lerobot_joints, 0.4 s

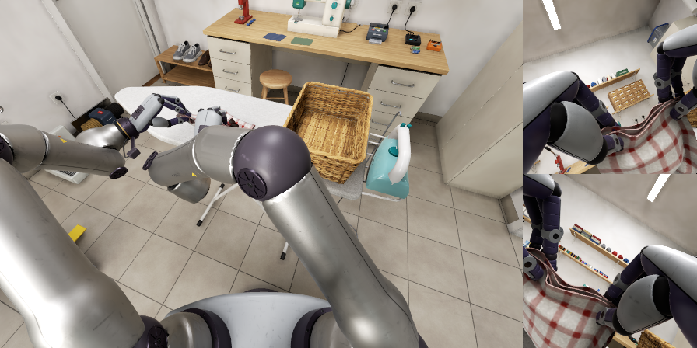R joints -54 58 88 63 -80 -49, 570 135 1013, 82 -13 -55, 54 -11 83, 2, tips 17 40 138, 23 58 139, 5 58 139, -12 52 133. L joints 22 32 112 -79 -70 29, 603 235 1016, 51 -68 -53, -44 33 -84, 0, tips 17 -39 137, 23 -56 138, 6 -56 139, -12 -53 134. Camera 44 0 1436, 61 0 -79, -1 -100 0
{"right_j1.pos": -53.9, "right_j2.pos": 58.0, "right_j3.pos": 88.0, "right_j4.pos": 62.5, "right_j5.pos": -80.5, "right_j6.pos": -48.9, "right_grip.pos": 2, "right_thumb_x.pos": 16.8, "right_thumb_y.pos": 39.6, "right_thumb_z.pos": 137.9, "right_index_x.pos": 23.0, "right_index_y.pos": 58.1, "right_index_z.pos": 139.0, "right_middle_x.pos": 5.5, "right_middle_y.pos": 57.7, "right_middle_z.pos": 138.8, "right_ring_x.pos": -11.9, "right_ring_y.pos": 52.1, "right_ring_z.pos": 133.2, "left_j1.pos": 22.3, "left_j2.pos": 32.2, "left_j3.pos": 112.3, "left_j4.pos": -79.0, "left_j5.pos": -69.6, "left_j6.pos": 29.4, "left_grip.pos": 0, "left_thumb_x.pos": 16.8, "left_thumb_y.pos": -39.2, "left_thumb_z.pos": 137.1, "left_index_x.pos": 22.8, "left_index_y.pos": -56.1, "left_index_z.pos": 138.4, "left_middle_x.pos": 5.5, "left_middle_y.pos": -55.8, "left_middle_z.pos": 138.7, "left_ring_x.pos": -12.0, "left_ring_y.pos": -53.2, "left_ring_z.pos": 133.5}

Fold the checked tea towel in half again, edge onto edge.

{"right_j1.pos": -49.7, "right_j2.pos": 47.6, "right_j3.pos": 83.5, "right_j4.pos": 63.8, "right_j5.pos": -66.8, "right_j6.pos": -60.2, "right_grip.pos": 0, "right_thumb_x.pos": 22.6, "right_thumb_y.pos": 85.0, "right_thumb_z.pos": 114.1, "right_index_x.pos": 21.0, "right_index_y.pos": 31.1, "right_index_z.pos": 125.9, "right_middle_x.pos": 5.5, "right_middle_y.pos": 42.8, "right_middle_z.pos": 130.7, "right_ring_x.pos": -11.1, "right_ring_y.pos": 47.1, "right_ring_z.pos": 130.7, "left_j1.pos": 13.0, "left_j2.pos": 26.3, "left_j3.pos": 106.1, "left_j4.pos": -74.3, "left_j5.pos": -55.5, "left_j6.pos": 39.4, "left_grip.pos": 0, "left_thumb_x.pos": 21.6, "left_thumb_y.pos": -81.1, "left_thumb_z.pos": 115.5, "left_index_x.pos": 20.7, "left_index_y.pos": -28.5, "left_index_z.pos": 124.2, "left_middle_x.pos": 5.5, "left_middle_y.pos": -42.0, "left_middle_z.pos": 130.0, "left_ring_x.pos": -11.6, "left_ring_y.pos": -53.0, "left_ring_z.pos": 133.5}
